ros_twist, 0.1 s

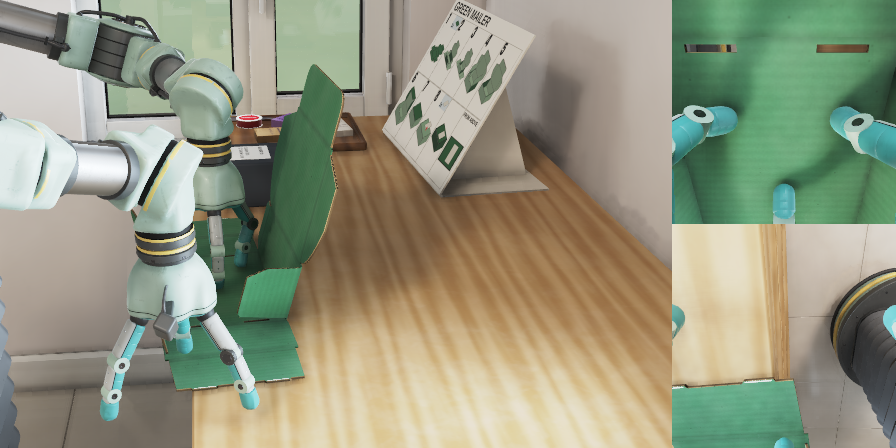R 462 -308 806, 4 6 -100, -84 54 0, 142, tips 0 -82 147, 71 41 147, -71 41 147. L 503 32 798, 0 0 -100, 82 57 -1, 74, tips 0 45 147, 39 -23 147, -39 -22 147. Base. Camera 495 -1341 1355, 12 93 -34, 99 -13 0

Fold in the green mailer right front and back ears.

right_twist: {linear: {x: -0.107, y: 0.007, z: -0.015}, angular: {x: 0.14, y: -0.10, z: -0.17}}
right_gripper: {position: 0.142}
right_thumb: {thumb_x: 0.000, thumb_y: 0.000, thumb_z: 0.000}
right_index: {index_x: 0.000, index_y: 0.000, index_z: 0.000}
right_middle: {middle_x: 0.000, middle_y: 0.000, middle_z: 0.000}
left_twist: {linear: {x: 0.000, y: 0.000, z: 0.000}, angular: {x: 0.00, y: 0.00, z: 0.00}}
left_gripper: {position: 0.073}
left_thumb: {thumb_x: 0.000, thumb_y: 0.000, thumb_z: 0.000}
left_index: {index_x: 0.000, index_y: 0.000, index_z: 0.000}
left_middle: {middle_x: 0.000, middle_y: 0.000, middle_z: 0.000}
cmd_vel: {linear: {x: 0.000, y: 0.000}, angular: {z: 0.00}}
